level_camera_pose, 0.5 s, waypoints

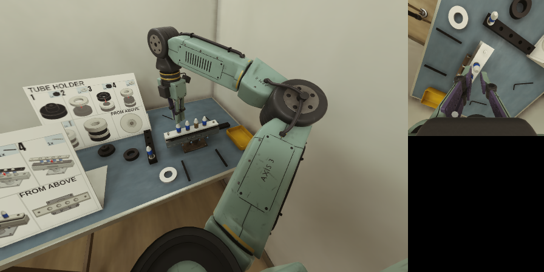R -107 313 450, 0 100 0, -80 0 60, 18. Base. Head -16 43. Camera 494, 0 68 73, 100 0 0
R473578363500600500420500560018 B500500500 E500500

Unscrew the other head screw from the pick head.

R487578369500600500516500599018
